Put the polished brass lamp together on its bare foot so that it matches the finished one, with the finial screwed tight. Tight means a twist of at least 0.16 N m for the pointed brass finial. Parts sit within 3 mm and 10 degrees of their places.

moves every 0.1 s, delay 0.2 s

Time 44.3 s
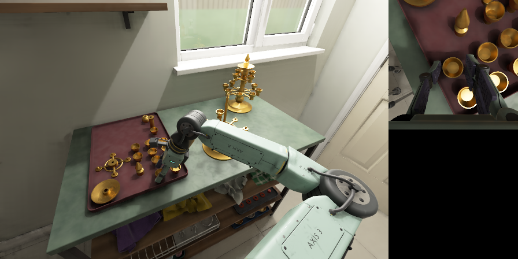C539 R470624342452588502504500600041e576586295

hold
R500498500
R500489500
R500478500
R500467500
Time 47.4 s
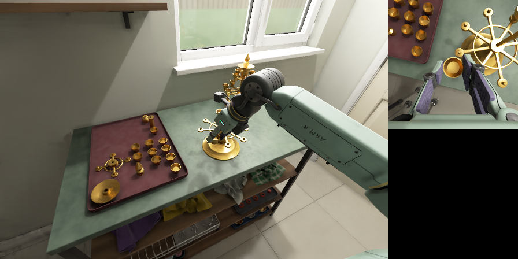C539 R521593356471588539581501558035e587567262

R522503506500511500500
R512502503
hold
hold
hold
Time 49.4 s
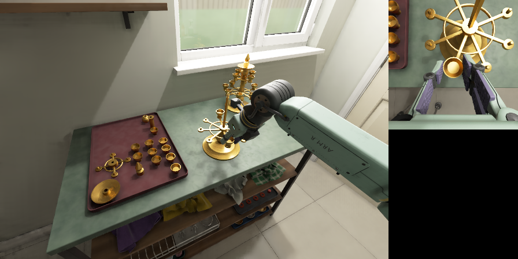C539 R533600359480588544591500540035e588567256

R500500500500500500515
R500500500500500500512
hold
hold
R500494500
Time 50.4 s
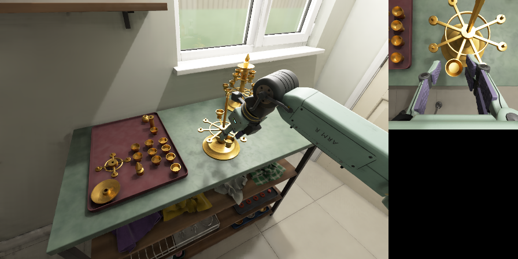C539 R532593359480588544592500540048e587565256

R453501488500510500500
R449510487500512500500e488476519
R448517487500513500500e489487531
R450522488500513500500e489499542
R451527489500512501500e485505549
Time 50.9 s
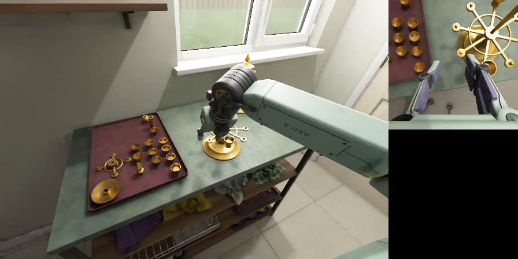C539 R511592354489588547597500523048e583552262

R454530490500512501500e481509554
R460528491500511500500e479504549
R469522493501508500500e478500538
R480514495500505500500e485503526
R492506498e494505512
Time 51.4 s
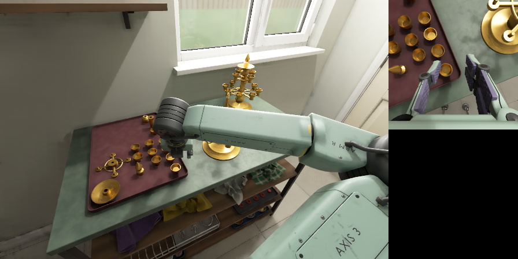C539 R487607348499588548600500502048e574553287

R499502500500501501500
hold
R500499500500500500500
R500503500
R500509499
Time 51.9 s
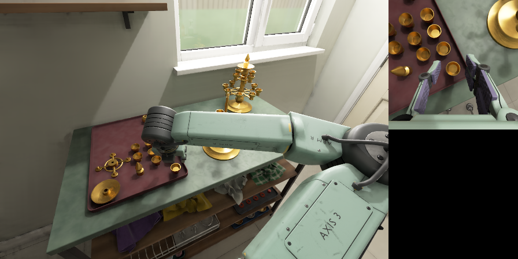C539 R483609348500588548600500498048e570554294

R500514499
R500517500
R500519500
R500519500
R500519500
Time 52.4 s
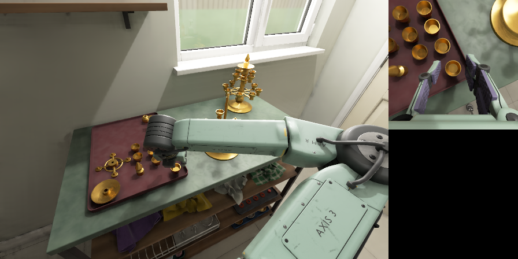C539 R483616348501588548600500498048e570556295

R500519500
R500515500
hold
hold
hold
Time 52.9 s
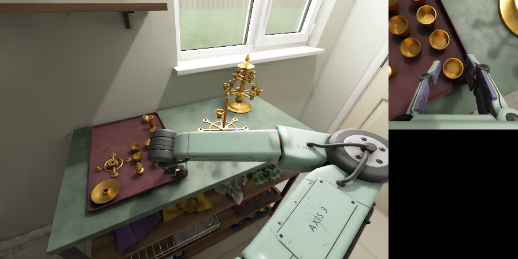C539 R483625348501588548600500498048e570560297

hold
R500500500500500500480
hold
hold
hold
hold
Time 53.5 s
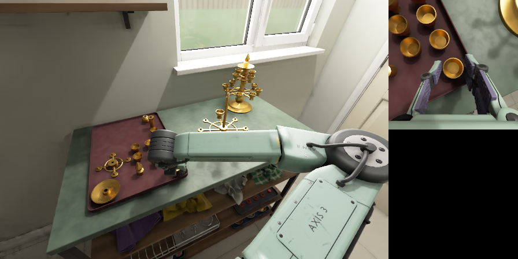C539 R483624348501588548600500498040e570560297

hold
R500498500
R500489500
R500478500
R500474500
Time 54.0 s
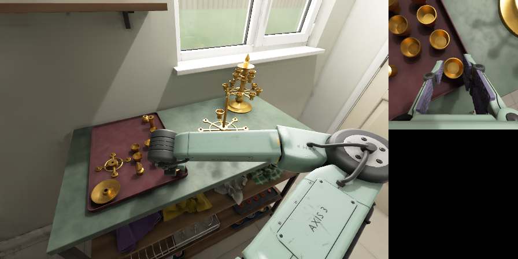C539 R483624347501588548600500499036e570560297

R500477500
R500487500
hold
hold
hold
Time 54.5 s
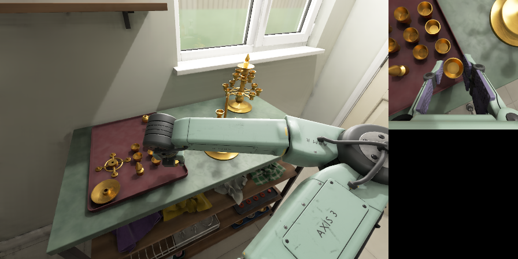C539 R483613347501588548600500498036e570556295

R510492503500499500500
R521484505
R532476508500499501500
R538472510500499500500
R542470511499499500500
R542472511500498500500
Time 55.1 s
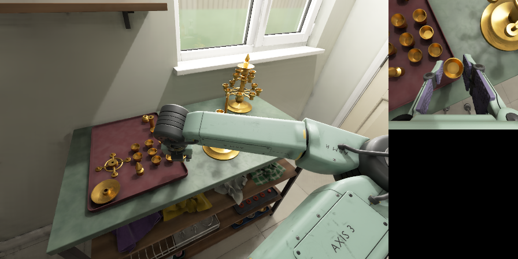C539 R491608349500588548600500500036e575557287

R544473514
R544475515500499499500
R544479517500499499500
R545482520500499499500
R545487523500499500500
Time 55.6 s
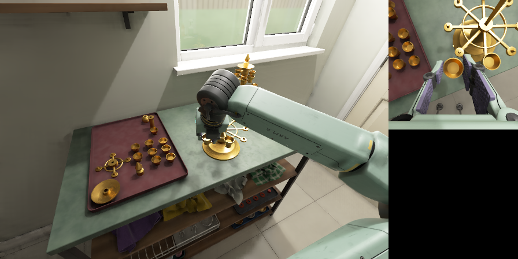C539 R514592356498588548600501503036e583560271

R543492527500499500500
R541498532
R537503536501499499500
R530507542
R522511546
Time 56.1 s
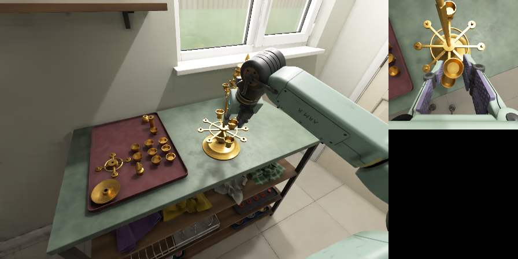C539 R538586369497588547600501505036e585564269

R512514549
R504515548
R499513541501501499500
R497510530
R497505516
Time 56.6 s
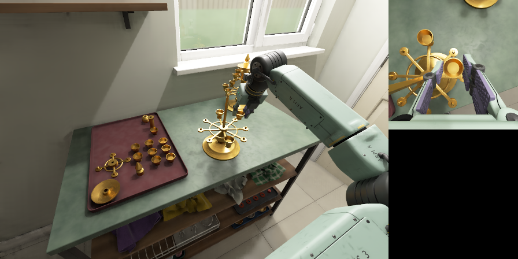C539 R548592393496588547600501506036e580567284

hold
hold
hold
hold
hold
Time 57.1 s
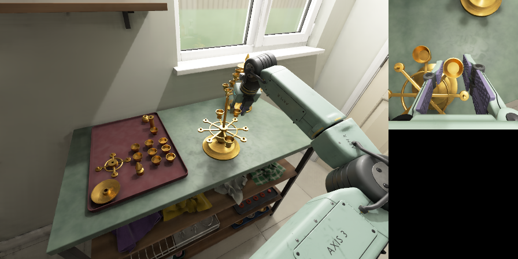C539 R548595401497588548600500505036e577568290

hold
R499499500
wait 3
R501502500
R501504500
R501507500e502507499
R500508500e502508499
R499509500
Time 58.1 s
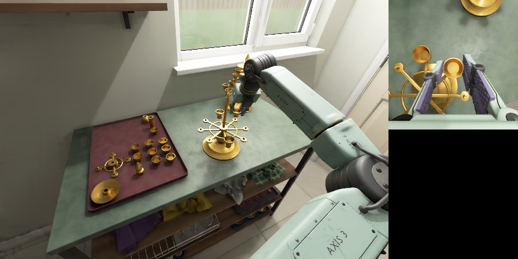C539 R548596401497588548600500505036e578569290

R500509500
hold
R500502499
hold
R500500500
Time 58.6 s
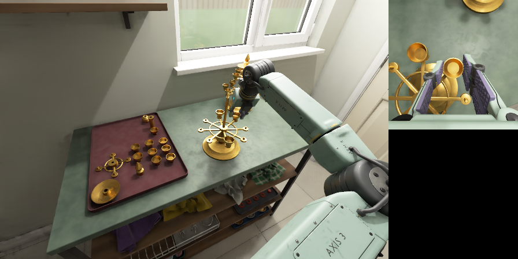C539 R548600401497588548600500505036e578571289

R500500500500500500514
R500500500500500500511
hold
hold
R500498500
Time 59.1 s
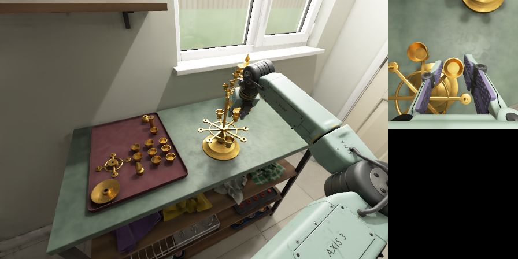C539 R548600401498588548600500505044e578571289

R500488500
R500479497
R502476488500501500500
R504480476500502500500
R503485463499503500500
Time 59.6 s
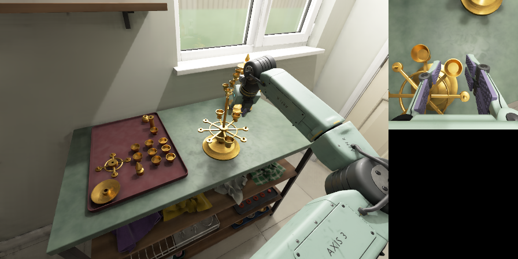C539 R548595400498588548600500505047e578569289

R499488454499504501500
R490491451500504501500
R480493453500505500500
R468497460499505500500
R459500468498506500500
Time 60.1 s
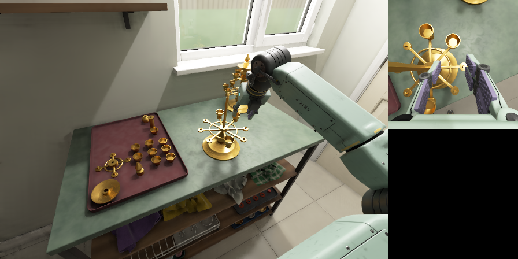C539 R547587380500588548600500499047e583564274

R454504476499506500500
R451507482499506501500e491488516
R449511487499506501500
R450514491500506500500
R450518494500506500500
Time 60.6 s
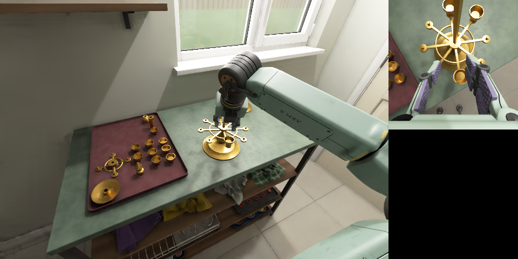C539 R523588364506588547599500487047e581556275

R450520496500506501500e479497540
R451521497500506501500e476507547
R452522498500506500500e472504546
R452523499500505500500e467497542
R454523500500505500500
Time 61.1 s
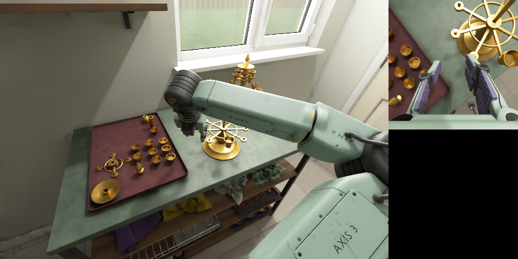C539 R499597361511588546597500477047e572554291

R463519500500504501500
R473514500500503501500
R486507500
R495502500
R500500500500500500500
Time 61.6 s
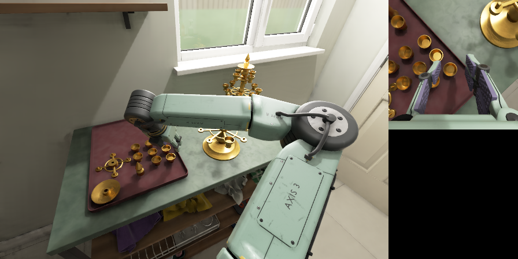C539 R478608361515588545595500468047e556552309

hold
hold
R501503500
R502506500
R501513500
R500519499
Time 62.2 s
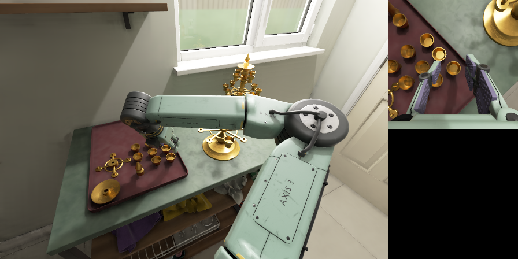C539 R477609361515588545595500468047e555553311

R499523499
R500523500501500500500
R500523500
R500522500
R500514500
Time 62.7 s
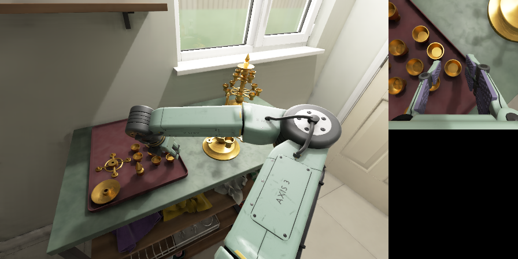C539 R477619361515588545595500468047e555557312

hold
hold
hold
R500500500500500500481
hold
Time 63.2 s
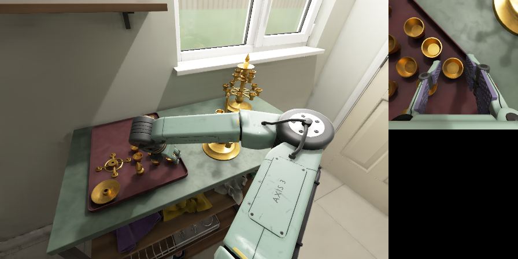C539 R477625361515588546595500468047e555559313

hold
hold
hold
hold
R500498500
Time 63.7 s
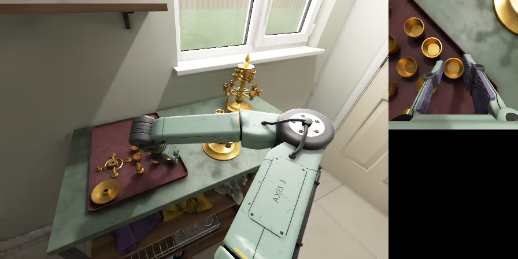C539 R477625361515588546595500468036e555559313

R500488500500500500490
R500478500
R500474500
R500477500
R500487500
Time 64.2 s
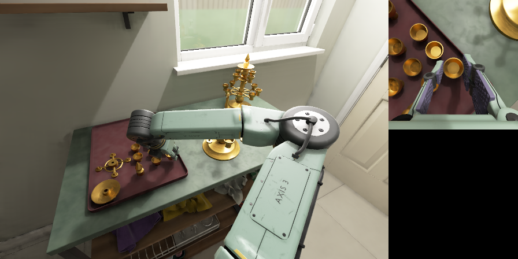C539 R477619361515588546595500468035e555557312

hold
R500499500
hold
R502498500
R510492502
R519485503
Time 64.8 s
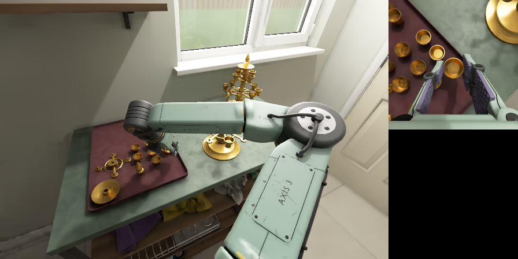C539 R477614361515588546595500468035e555554311

R529477504499499500500
R537472504
R541472505
R543476505500499500500
R546480506
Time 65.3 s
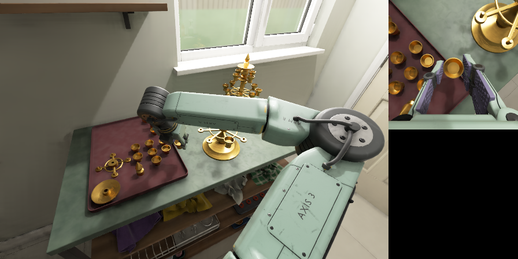C539 R491603363515588545595500469035e566552298

R545485506
R538491505
R528496504
R514499502
hold
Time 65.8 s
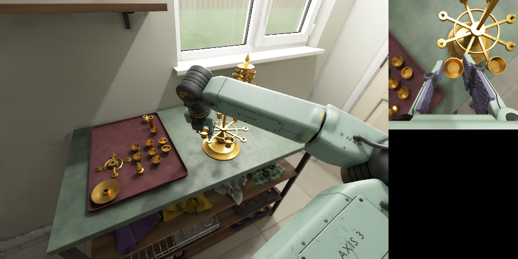C539 R513595365514588545595501470035e577555284

R500500500
hold
hold
hold
R500505500500499500500
R499511500
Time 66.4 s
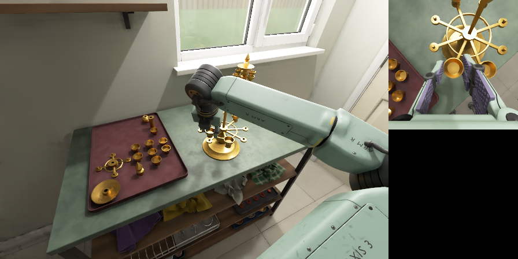C539 R515595366514588545595500470035e577555283

R499513501
R500512501
R500507500
hold
hold
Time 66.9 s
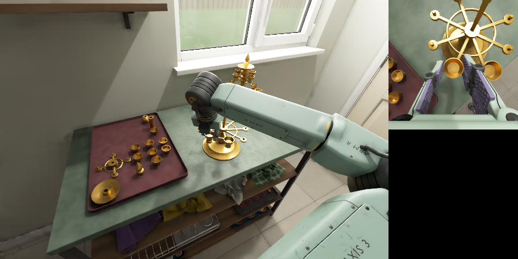C539 R515599366514588546596500470035e578558284

R500500500500500500515
R500500500500500500512
hold
hold
R500499500e500503501
